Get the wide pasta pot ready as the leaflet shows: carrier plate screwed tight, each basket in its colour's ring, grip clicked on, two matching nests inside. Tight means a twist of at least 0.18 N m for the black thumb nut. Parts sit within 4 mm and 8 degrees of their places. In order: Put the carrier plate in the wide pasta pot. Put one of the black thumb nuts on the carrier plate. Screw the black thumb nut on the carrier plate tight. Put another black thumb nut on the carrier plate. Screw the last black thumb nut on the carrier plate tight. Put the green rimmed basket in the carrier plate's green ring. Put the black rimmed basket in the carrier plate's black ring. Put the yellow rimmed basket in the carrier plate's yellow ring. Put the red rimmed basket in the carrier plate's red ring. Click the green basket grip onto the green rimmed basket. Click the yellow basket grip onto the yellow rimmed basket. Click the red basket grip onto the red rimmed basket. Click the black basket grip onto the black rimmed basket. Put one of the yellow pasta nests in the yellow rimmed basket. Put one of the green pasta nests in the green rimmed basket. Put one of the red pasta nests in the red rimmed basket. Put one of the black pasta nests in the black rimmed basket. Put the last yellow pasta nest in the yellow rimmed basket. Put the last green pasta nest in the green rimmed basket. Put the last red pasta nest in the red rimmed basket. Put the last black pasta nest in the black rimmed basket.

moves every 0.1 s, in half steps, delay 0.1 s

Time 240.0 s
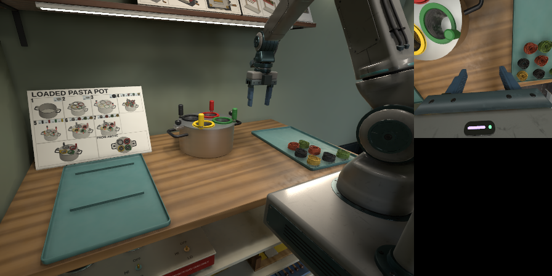C521 R559553464500600500596500528068e575450389

R615520495500526500500
R615522495500528500500
R614524496499528498500
R615528498499528498500
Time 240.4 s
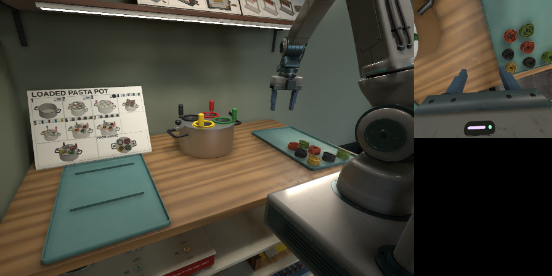C521 R583557463499600500600501508068e582449390

R613530499500528500500
R613532499500528500500e520512532
R614534496500528500500
R614536496502528499500
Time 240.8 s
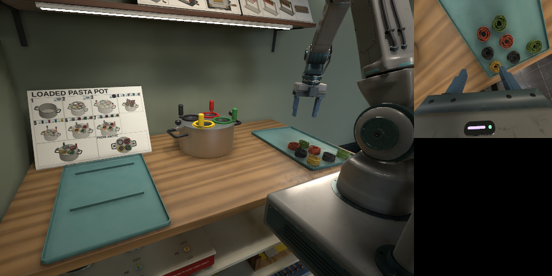C521 R607563463499600500599501488068e587452397

R614540496502528499500
R609542496499526498500
R606546498499524498500
R603552497500520500500
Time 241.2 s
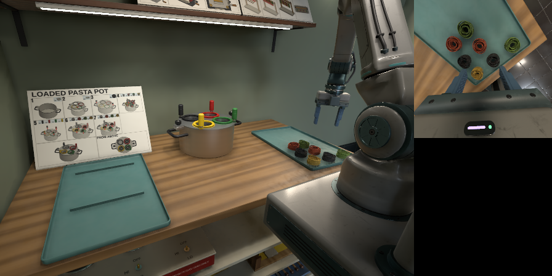C521 R630572462500600500595500469068e595457407

R598556497500516500500
R581558498502512499500
R559556498
R533544500
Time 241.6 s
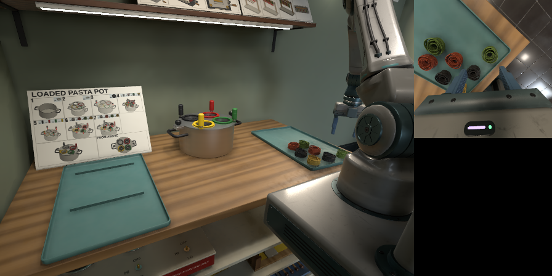C521 R649584462500600501591501459068e605465417

R515530499500502500500
R503516501
hold
hold
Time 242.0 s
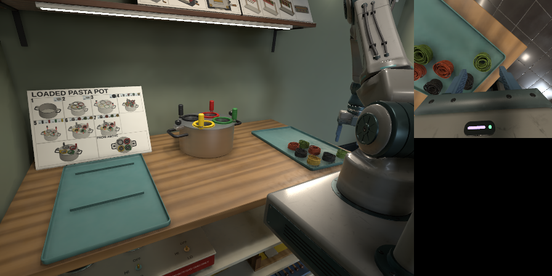C521 R652590462500600500591501458068e607467419

hold
R500512500
R501524502
R501536502
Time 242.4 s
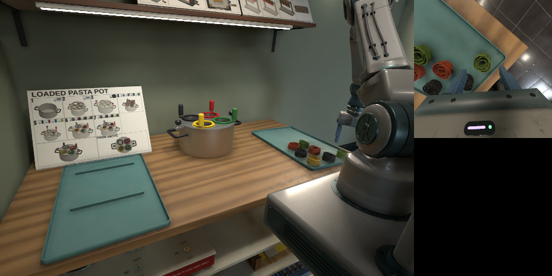C521 R652592462500600500591501458068e608469420

R499540503
R500536500
R502528499
R500520500
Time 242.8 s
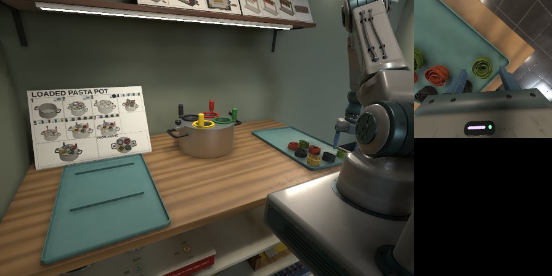C521 R652599462500600500591501458068e610473424

R498516501
R500510500
hold
hold
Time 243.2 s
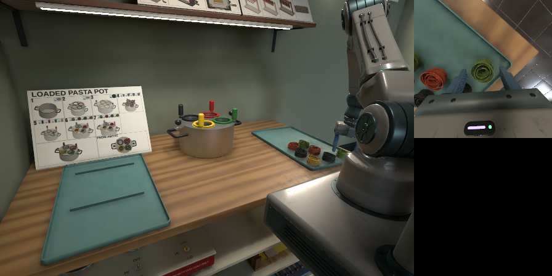C521 R652602462500600501591501458068e611474425

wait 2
R498498501
R497498499500500500460
R499500498500500500460
R500500500500500500460
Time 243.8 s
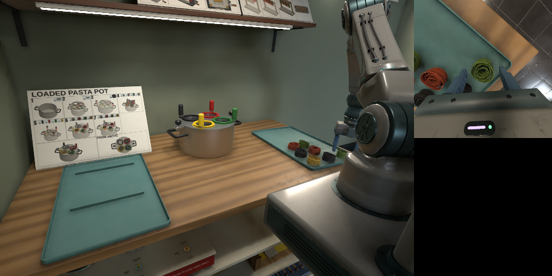C521 R652601462500600501591501458049e610474425

R500500500500500500490
R500490500499500498490e488498499
R498472501499500498490e482488491
R482450504500498500500e472472478
